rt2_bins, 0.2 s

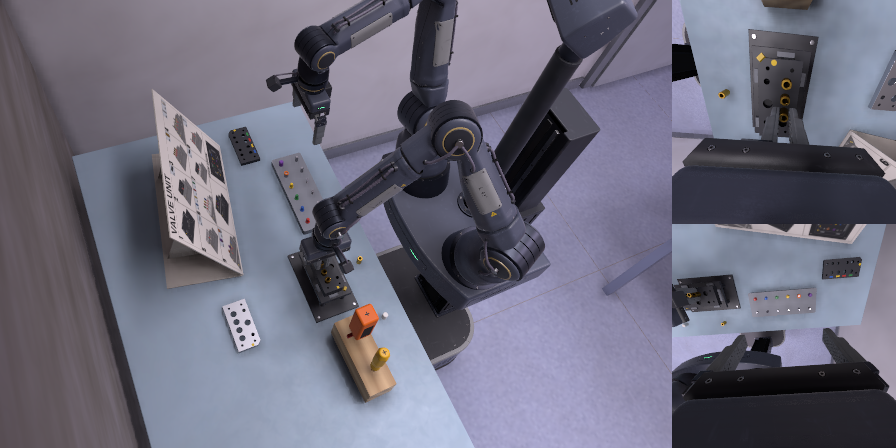R 358 -266 321, 0 0 -100, 0 -100 0, 110. L 415 -1 105, -1 0 -100, 100 -1 -1, 13. Base. Camera 773 490 1349, -30 -40 -86, -90 42 12

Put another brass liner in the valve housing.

0 128 128 128 128 128 128 0 127 128 126 128 128 128 239 128 128 128
